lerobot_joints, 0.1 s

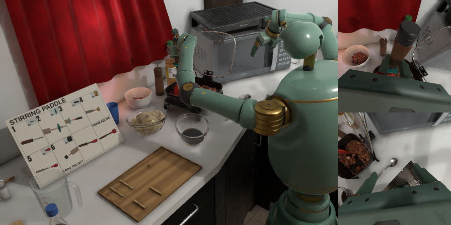R joints 126 46 -77 123 145 -136 -38, 441 -202 1193, 48 -12 -87, -26 -96 -1, 98. L joints 101 21 -65 69 80 -75 46, 741 90 1189, 77 -31 -56, -37 -93 0, 26. Torso joints 290. Base. Camera -498 1089 1801, 69 -51 -51, -63 -77 -8
{"right_j1.pos": 126.5, "right_j2.pos": 45.9, "right_j3.pos": -77.3, "right_j4.pos": 122.6, "right_j5.pos": 144.9, "right_j6.pos": -136.4, "right_j7.pos": -38.3, "right_grip.pos": 89, "left_j1.pos": 101.0, "left_j2.pos": 20.5, "left_j3.pos": -64.6, "left_j4.pos": 68.6, "left_j5.pos": 79.9, "left_j6.pos": -74.7, "left_j7.pos": 46.0, "left_grip.pos": 24, "t1.pos": 290.1, "forward.pos": 0.0, "left.pos": 0.0, "turn_left.pos": 0.0}

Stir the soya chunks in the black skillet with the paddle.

{"right_j1.pos": 126.5, "right_j2.pos": 45.9, "right_j3.pos": -77.3, "right_j4.pos": 122.6, "right_j5.pos": 144.9, "right_j6.pos": -136.4, "right_j7.pos": -38.3, "right_grip.pos": 89, "left_j1.pos": 102.5, "left_j2.pos": 18.8, "left_j3.pos": -67.4, "left_j4.pos": 69.6, "left_j5.pos": 74.6, "left_j6.pos": -80.0, "left_j7.pos": 59.9, "left_grip.pos": 0, "t1.pos": 290.1, "forward.pos": 0.0, "left.pos": -0.1, "turn_left.pos": 0.0}
